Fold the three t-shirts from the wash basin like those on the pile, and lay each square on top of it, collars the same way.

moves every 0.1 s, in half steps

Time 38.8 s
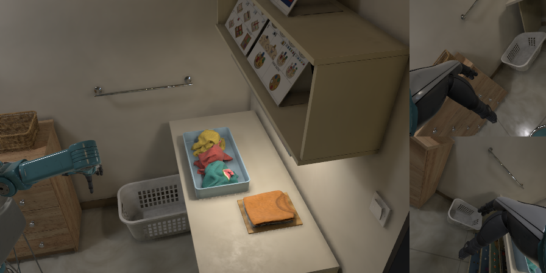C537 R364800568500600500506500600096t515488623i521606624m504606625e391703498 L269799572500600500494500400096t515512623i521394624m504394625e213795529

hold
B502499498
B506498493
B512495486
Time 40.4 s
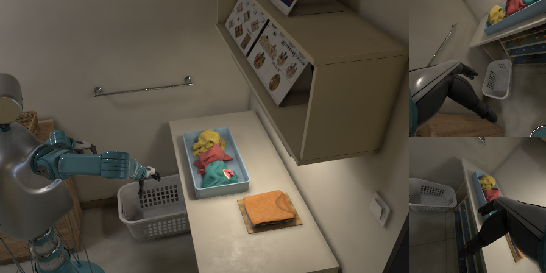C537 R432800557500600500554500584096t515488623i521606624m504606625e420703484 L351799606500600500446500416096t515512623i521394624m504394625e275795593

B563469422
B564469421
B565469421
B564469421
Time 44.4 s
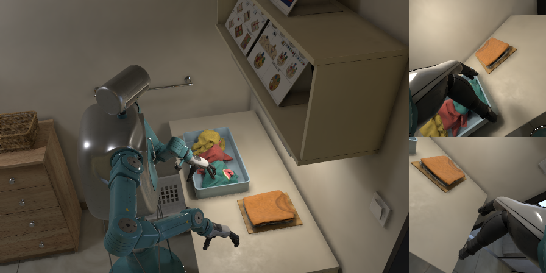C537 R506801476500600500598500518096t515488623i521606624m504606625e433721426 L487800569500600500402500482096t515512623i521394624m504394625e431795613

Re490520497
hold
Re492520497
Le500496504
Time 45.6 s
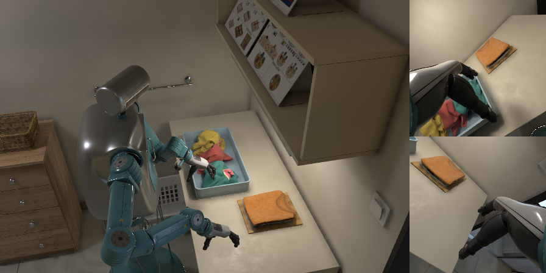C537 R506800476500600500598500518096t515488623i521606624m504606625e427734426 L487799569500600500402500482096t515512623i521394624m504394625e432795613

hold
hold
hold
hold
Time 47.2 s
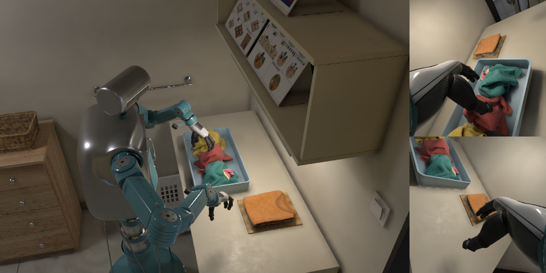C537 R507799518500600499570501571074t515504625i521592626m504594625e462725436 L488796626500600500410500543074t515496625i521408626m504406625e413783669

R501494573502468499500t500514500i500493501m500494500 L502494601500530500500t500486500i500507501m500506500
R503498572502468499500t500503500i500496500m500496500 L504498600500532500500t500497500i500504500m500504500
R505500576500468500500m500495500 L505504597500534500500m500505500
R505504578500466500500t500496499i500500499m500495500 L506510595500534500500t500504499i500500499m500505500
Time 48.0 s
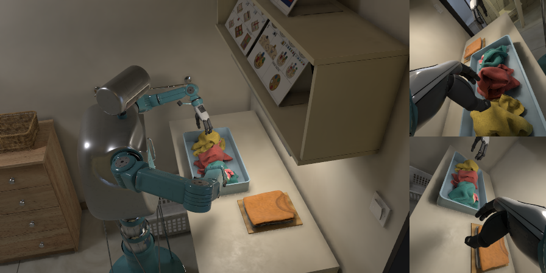C537 R508800549500600500531500595057t515514624i521585626m504586625e488719463 L489798664500600499438501579057t515487624i521415626m504414625e408767683

R502506590500464500500i500496500m500495500 L502512590503536501500i500504500m500505500
R504506589500466500500t500506500m500499500 L502512592503536501500t500492500i500505500m500502500
R507508588502466499500t501519497i500488499m500495499 L505512593502536499500t501479497i500513499m500505499
R508508585502464499500t500503500i500497500m500495500 L506514595502536499500t500497500i500503500m500505500
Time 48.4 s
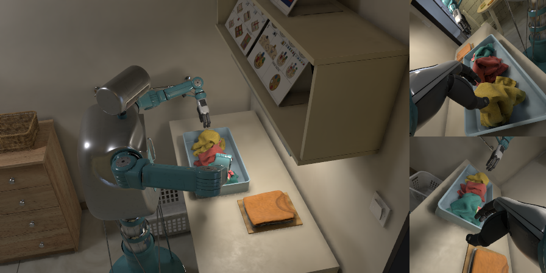C537 R509801568500600499506501600047t515519624i521579626m504582625e496721481 L490801683500600499461501592045t516480624i521421626m504419625e418762684

R507508577502468499500i500497500 L505514587503534501500i500502500
R504508569500472500500m500497500e510538567 L502512575503530501500
R503508555500476500500 L500508558503522501500m500501500
R501504530m500499500 L500504532503512501500
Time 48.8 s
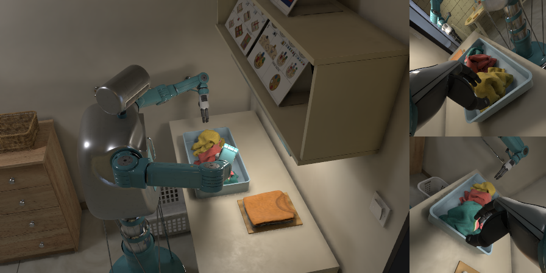C537 R510803583499600499483501599044t515517624i521576626m504577625e499729495 L490803700500600498482502598044t515482624i521423626m504423625e435753682

R501504508502496499500
hold
hold
hold
hold
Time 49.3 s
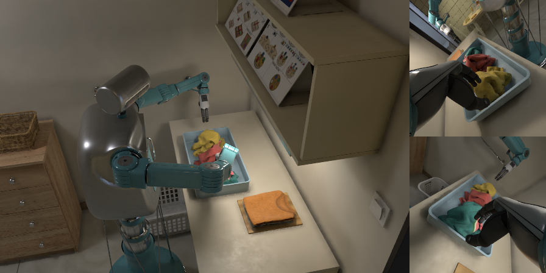C537 R510803583500600500483500598044t515517624i521576626m504576625e499731496 L490803701500600500483500599044t515483624i521423626m504423625e437752682

R505512502t500504500i500496500m500496500 L503512507t500496500i500504500m500504500
R508522503t500508499i500494499m500498499 L505522513t500492499i500506499m500503499
R506520504t500502500i500498500m500499500 L506520509t500498500i500502500m500502500
Rt500506499i500495499m500498500 Lt500495500i500504500m500502500
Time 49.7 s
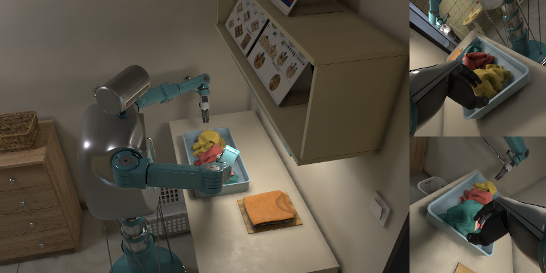C537 R511806584500600500483500598036t515522624i521572625m504574625e498733497 L491807702500600499483501598035t515478624i521428625m504426625e441749680

Rt501514497i500490498m500494499 Lt501486497i500510498m500505499
Rt500501500i500499500m499500500 Lt500499500i500502500m500501500
Rt500495501i500504501m500500501 Lt500504500i500497500
Rm500502501 Lt499509502
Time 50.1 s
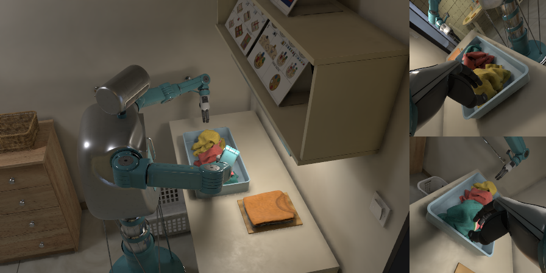C537 R511807584500600500483500598029t515526623i521569625m504572625e498733497 L491807702500600500483500599029t516474623i521431625m504428625e441749680

hold
L499500498
R499500498e500510496 L501502497
R499502498
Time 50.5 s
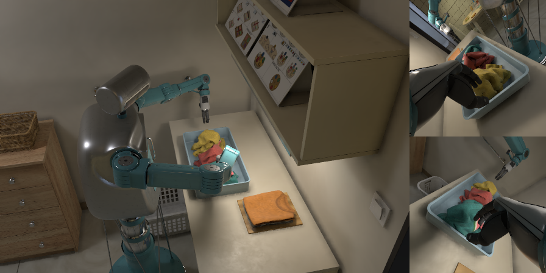C537 R511806584500600500483500598036t515521624i521572625m504572625e498734497 L491807702500600500483500599036t515479625i521428625m504427625e441750680

Re498518494 L502504499
R503502501 Le501506497
Re499520496 L499504498
R500504500 L500506500
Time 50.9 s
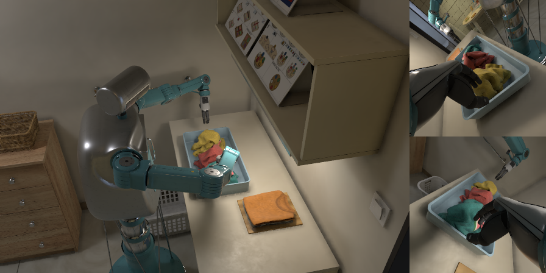C537 R511807584500600500483500598036t515521624i521572625m504572625e498738496 L491808702500600500483500599036t515479625i521428625m504427625e441751680

R500504500e499516496 L501504502
R500506500 L500504500
R500508500e499520496 L500506500e498514501
R500504500 L500506500
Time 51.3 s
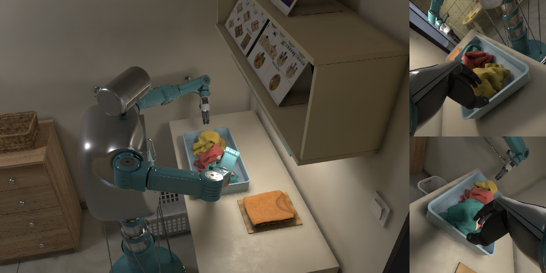C537 R512808584500600500483500599036t515521624i521572625m504572625e498741495 L491808702500600500483500598036t515479625i521428625m504427625e441752680

R497508499e499520496 L500508500
R500506500 L500506500e498510501
R500510500e499522498 L499508498
R503508501 L500508500
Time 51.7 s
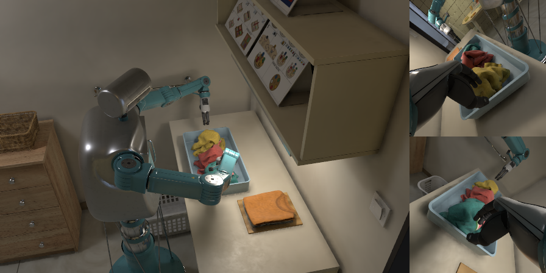C537 R511810584500600500483500598036t515521624i521572625m504572625e498745494 L491810702500600500483500598036t515479625i521428625m504427625e440755680

R500508500e499520498 L500508500e500510500
R500508500 L500508500
R500510500e500522496 L500510500e498516501
R500508500 L500508500
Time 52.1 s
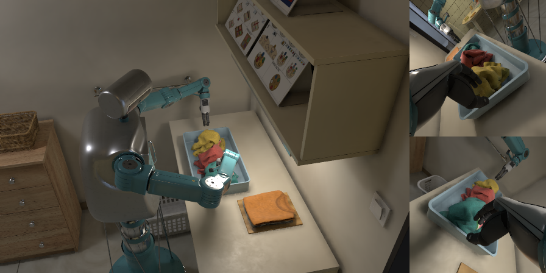C537 R511811584500600500483500599036t515521624i521572625m504572625e498748494 L491812702500600500483500598036t515479625i521428625m504427625e440757680

R499510498e500524496 L500510500e498518501
R500508500 L500508500
R498512501e500524500 L500512500e498516501
R501508502 L500510500
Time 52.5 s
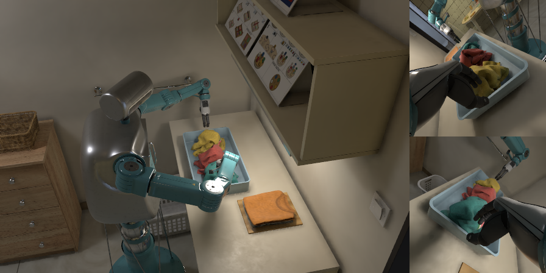C537 R511813584500600500483500599036t515521624i521572625m504572625e497752493 L491814702500600500483500599036t515479625i521428625m504427625e440760680

R500512500e501522497 L500512500e499518503
R500510500 L500510500
R500512500e499524498 L500512500e498518501
R503508501 L501508502
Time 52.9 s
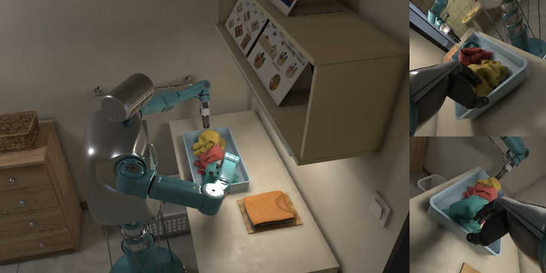C537 R511816584500600500483500598036t515521624i521572625m504572625e498757493 L491816702500600500483500599036t515479625i521428625m504427625e440763680

R499514498e499524498 L500512500e501518502
R500510500 L500510500
R498514501e502524499 L500512500e497520503
R501510502 L500510500
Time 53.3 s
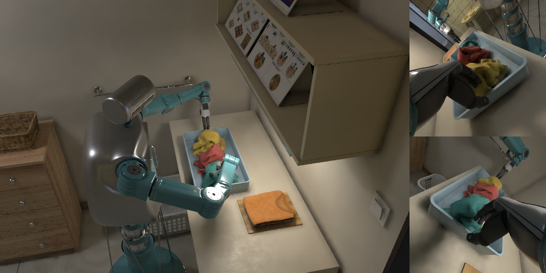C537 R512818584500600500483500599036t515521624i521572625m504572625e498761493 L492818702500600500483500598036t515479625i521428625m504427625e440766681

R500512500e499524498 L499514498e498518501
R502508499e499520498 L500510500e500516500
R497514499 L500512500
R500512500e502520499 L500510500e499516503
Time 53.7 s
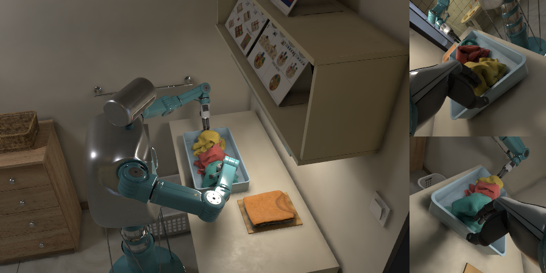C537 R511821584500600500483500598036t515521624i521572625m504572625e497765493 L491821702500600500483500598036t515479625i521428625m504427625e440770681

R500510500 L500512500
R500512500e502522499 L500512500e499518503
R502510499 L500510500
R500512500e500522500 L498512501e498518501
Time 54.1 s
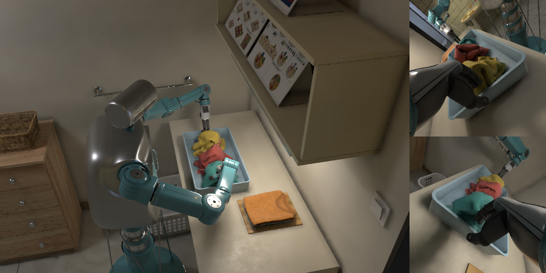C537 R511823584500600500483500598036t515521624i521572625m504572625e497769492 L491823702500600500483500599036t515479625i521428625m504427625e439773681

R500508500 L500510500
R498512501e500522500 L500512500e501516502
R500510500 L500510500
R500512500e500520500 L500510500e499516503
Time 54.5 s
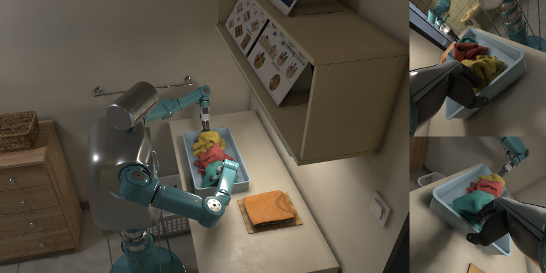C537 R511825584500600500483500599036t515521624i521572625m504572625e497773492 L491826702500600500483500598036t515479625i521428625m504427625e439776681

R500508500 L500508500
R500510500e500520500 L500510500e501514502
R500508500 L500508500
R500510500e500518500 L500510500e501514502
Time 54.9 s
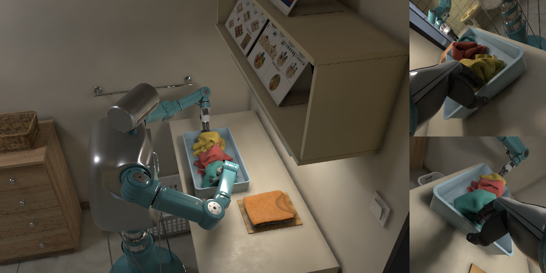C537 R511827584500600500483500599036t515521624i521572625m504572625e497776492 L491827702500600500483500598036t515479625i521428625m504427625e439778681

R500508500 L500508500
R500510500e500518500 L500510500e500514500
R500506500 L500506500
R500508500e500516500 L500508500
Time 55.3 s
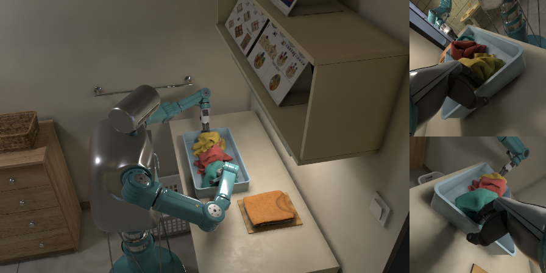C537 R511829584500600500483500598036t515521624i521572625m504572625e497779492 L491829702500600500483500598036t515479625i521428625m504427625e439781681

R502504499 L500506500
R500506500 L500506500
R500504500e498512501 L500504500e500508500
R498506501 L500506500
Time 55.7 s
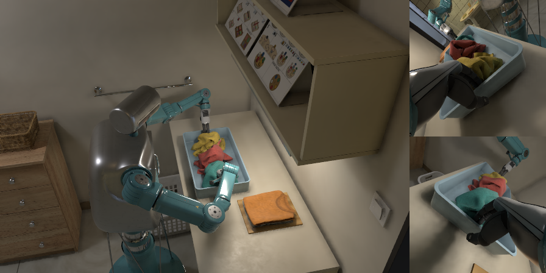C537 R511830584500600500483500598036t515521624i521572625m504572625e497781492 L491830702500600500483500598036t515479625i521428625m504427625e439782681

R500506500 L502506499
R500504500e498512501 L502504499e499506503
hold
R500504500 L498504501
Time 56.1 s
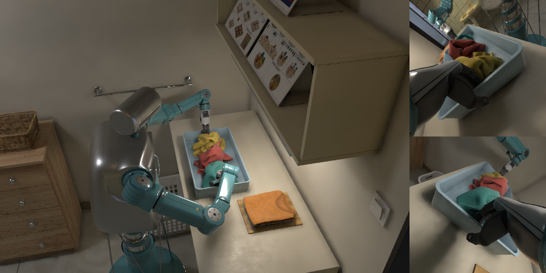C537 R511831584500600500483500598036t515521624i521572625m504572625e497784492 L491831702500600500483500598036t515479625i521428625m504427625e438784682

Re499508503 L500502500
R500502500
L500502500
R500502500
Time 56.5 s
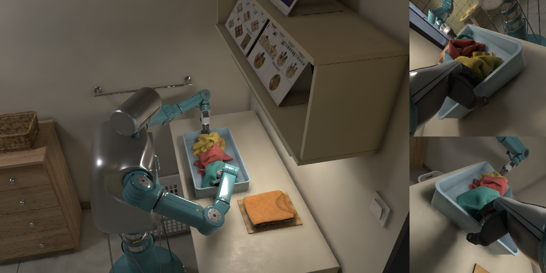C537 R511831584500600500483500598036t515521624i521572625m504572625e497785493 L491831702500600500483500598036t515479625i521428625m504427625e438784682

hold
hold
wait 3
Rt500505500i500495500m500495500 Lt500493499i500504500m500504500
hold
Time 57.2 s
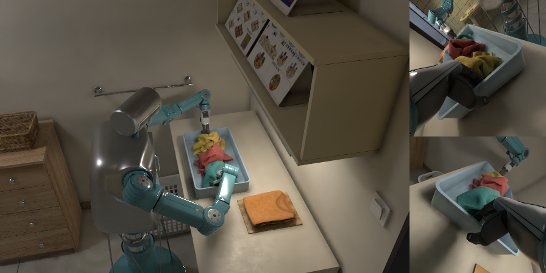C537 R511831584500600500483500598032t515523624i521570626m504570625e497785493 L491832702500600500483500598032t515476624i521430625m504429625e438784682

Rt500505500i500495500m500495500 Lt500494500m500504501
Rt500504500i500495500m500495500 Lt500497500i500504500m500504500
Rt500504500i500495500m500495500 Lt500497500i500504500m500505500
Ri500494500m500495500 Lt500496500i500504500m500505500
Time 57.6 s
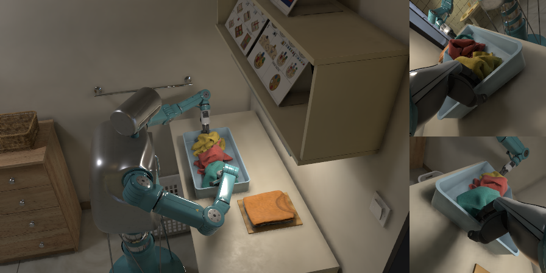C537 R511831584500600500483500598022t515528624i521565626m504565625e497785493 L491832702500600500483500598023t515472624i521434625m504434625e438784682

Rt500504500i500494500m500495500 Li500504500m500505500
Rt500504500i500494500m500495500 Lt500497500i500504500m500505500
Rt500504500i500494500m500495500 Lt500496500i500504500m500505500
Rt500504500i500494500m500495500 Lt500496500i500504500m500505500
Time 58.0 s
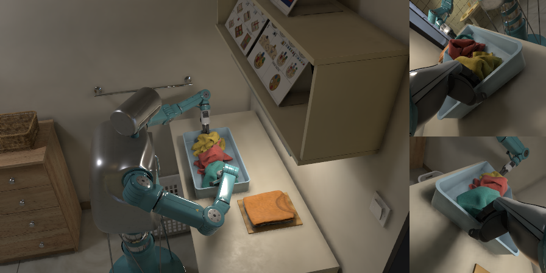C537 R511831584500600500483500598010t516533624i521557626m504558625e497785493 L491832702500600500483500598012t515467624i521439625m504440625e438784682

Rt499504500i500494500m500495500 Lt500496500i500504500m500505500
Rt499504500i500498499m500495500 Lt500496500i500504500m500505500
R500500500t500504500m500499499 Lt500496500i500504500m500505500
Rt500505500i500500499m500500499 Lt500496500i500504500m500501500
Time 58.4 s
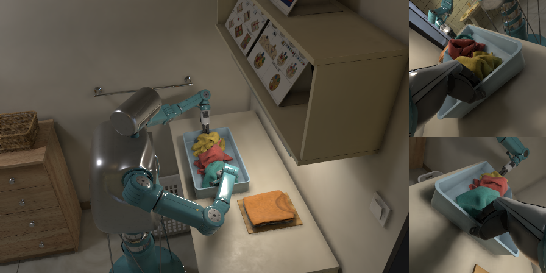C537 R511831584500600500483500598003t515537624i521555625m504555626e497785493 L491832702500600500483500599003t515462624i521444625m504445626e438784682

Rt500505500 Lt500496500i500505500
Rt500505500 Lt500496500i500505500
Rt500501500 Lt500499499i500501499m500502499
Rt502515494i499489496m500494498 Lt501485494i499511495m500508497
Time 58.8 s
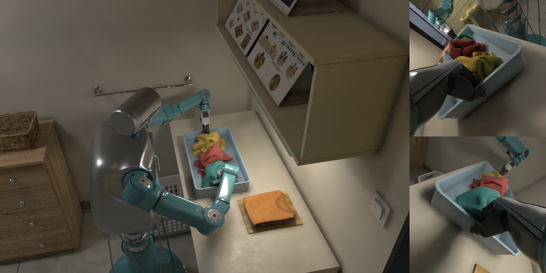C537 R511831584500600500483500598001t515540625i521556626m504556625e497785493 L491831702500600500483500599000t515461624i521445626m504445626e438784682

Rt504529486i498480491m501489495 Lt503471486i498520490m500513494
Rt505537478i498474486m501485492 Lt505462479i497526486m501516492
Ri497475487m501486493
hold
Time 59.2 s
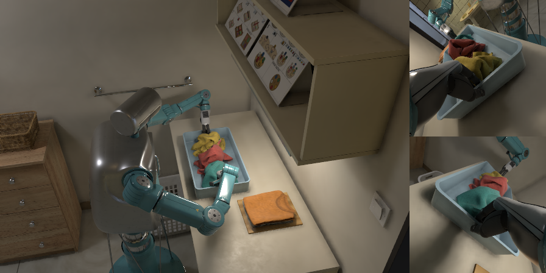C537 R511831584500600500483500599000t516543624i522554625m506554625e497785493 L491832702500600500483500599000t515459624i522447625m501447625e438784682

R500494500 L500496500m504514493
R500488500 L500488500
R499482498 L497482499
R495480498 L495480498
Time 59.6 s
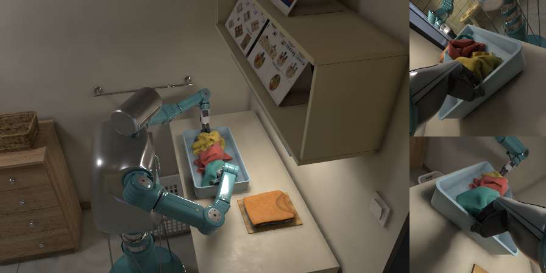C537 R511830584500600500483500598000t516543624i522554625m507555625e497785492 L491830702500600500483500599000t515459624i522448625m501447626e438784682

R485480495 L486484497e473500513
R473486492 L472488494e452502519
R463494489 L459494490e437504521
R455498486 L454496486e430500520
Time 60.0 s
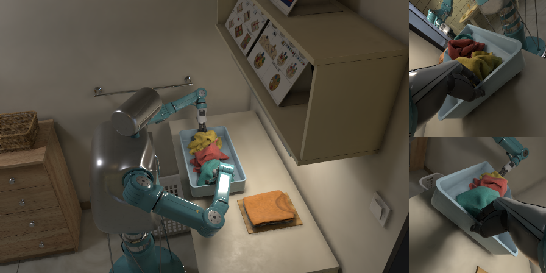C537 R505827582500600500483500599000t516543624i522554625m507555625e497784490 L485828700500600500483500599000t515459624i522448625m501447626e429785685

R453498485 L452498487e428494520
R451498485 L452498487e429484522
R451498485 L452498487
R451498485 L449496486
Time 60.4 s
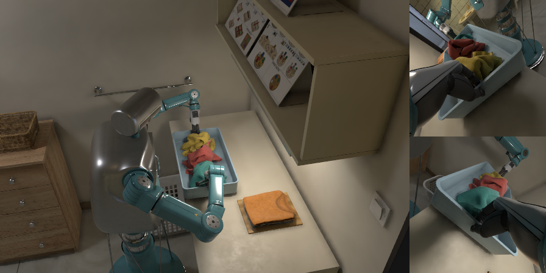C537 R495827579500600500483500599000t516543624i522554625m507555625e495786485 L475828697500600500483500599000t515459624i522448625m501447626e415783689

R461498490 L459496489
R481498495
hold
L500500500
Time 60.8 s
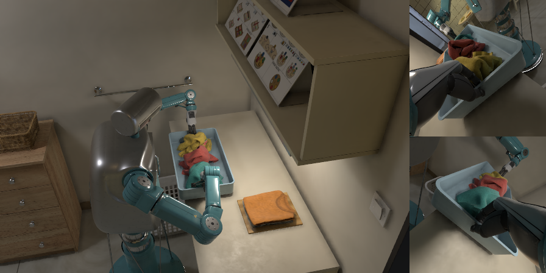C537 R491827578500600500483500599000t516543624i522554625m507554625e494787484 L471828696500600500483500599000t515459624i522448625m501447626e408781690

hold
hold
hold
hold
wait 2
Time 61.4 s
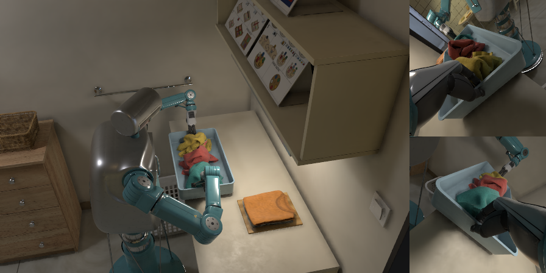C537 R491827578500600500483500599000t516543624i522554625m507554625e494787484 L471828696500600500483500599000t515459624i522448625m501448626e408781690

R503500471 L506498472
R509500442 L512500444e486504497
R511500426 L514496428
R513500426 L514494428
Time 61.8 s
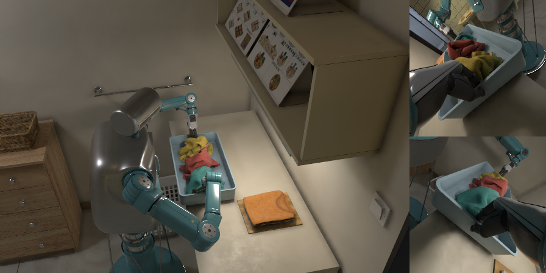C537 R493827569500600501483499599000t516543624i522554625m507554625e491785475 L473828687500600500483500599000t515459624i522448625m501448626e406782690

R512500428 L512496428
R512498428 L510496429
R510498429 L510496429
R508498430 L512498428
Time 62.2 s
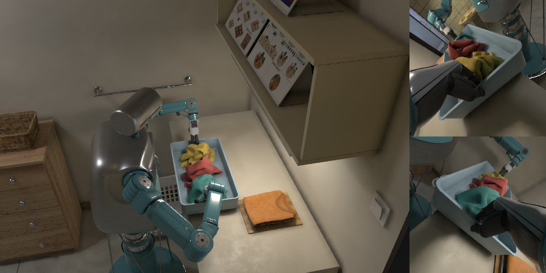C537 R495827554500600501483499598000t516543624i522554625m507555625e485782461 L475827672500600500483500599000t515459624i522448625m501447626e406785688

R510498429 L512500428
R510498429 L511498426
R510498429 L509498427
R513498430 L510496429
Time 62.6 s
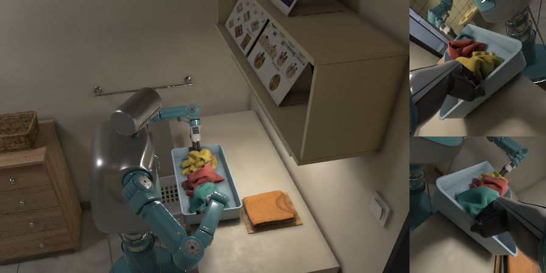C537 R498827537500600501483499598000t516542624i522554625m507554625e478777450 L478828655500600500483500599000t515459624i522448625m501448626e408789686

R515498429 L510498429
R515500429 L512496428
R513500430 L512496428
R513498430 L512498428
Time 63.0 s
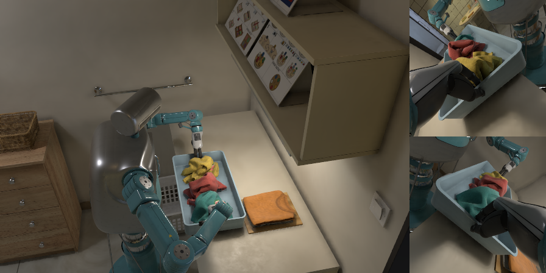C537 R501827522500600501483499599000t516542624i522554625m507554625e470771441 L480827640500600500483500598000t515459624i522448625m501448626e413794683

R513496430 L513498430
R510496429 L511498431
R510498429 L510498429
R510500429 L508498428
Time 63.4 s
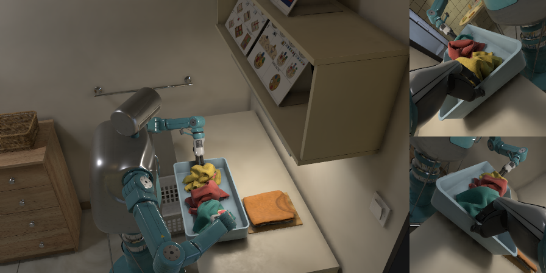C537 R503827509500600501483499599000t516542624i521554625m507554625e462765435 L483827627500600500483500599000t515459624i522448625m501448626e420799678

R513500430 L510496429
R513500430 L511496431
R513498430 L513498430
R513496430 L512498428
